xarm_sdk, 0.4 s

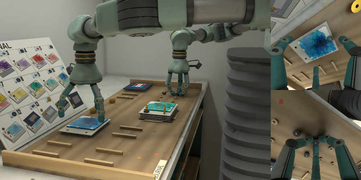R 412 -279 23, 0 0 -100, -1 100 0, 17, tips 0 -16 146, 14 8 146, -15 8 146. L 605 187 58, 0 2 -100, 0 -100 -2, 130, tips 0 73 147, 63 -36 147, -63 -36 147. Base. Camera 201 937 325, 31 -92 -23, -95 -32 0
right.set_servo_cartesian([412.4, -278.8, 23.5, 179.9, 0.0, -179.7])
right.set_gripper_position(103)
right.move_thumb(0.0, -16.4, 146.0)
right.move_index(14.5, 8.1, 146.0)
right.move_middle(-14.6, 8.4, 146.2)
left.set_servo_cartesian([605.3, 186.7, 58.0, -178.7, -0.1, 0.1])
left.set_gripper_position(778)
left.move_thumb(0.0, 73.1, 147.0)
left.move_index(63.3, -36.3, 146.9)
left.move_middle(-63.3, -36.3, 146.9)
base.move(0.0, 0.0, 0.0)

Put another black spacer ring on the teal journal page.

right.set_servo_cartesian([413.0, -278.8, 28.0, 179.9, -0.1, -179.7])
right.set_gripper_position(1)
right.move_thumb(0.0, -11.7, 144.4)
right.move_index(8.3, 4.9, 143.4)
right.move_middle(-8.3, 4.9, 143.6)
left.set_servo_cartesian([605.5, 186.5, 58.0, -178.8, -0.1, 0.1])
left.set_gripper_position(777)
left.move_thumb(0.0, 73.2, 146.9)
left.move_index(62.8, -36.6, 146.9)
left.move_middle(-63.4, -36.0, 146.9)
base.move(0.2, 0.0, 0.0)
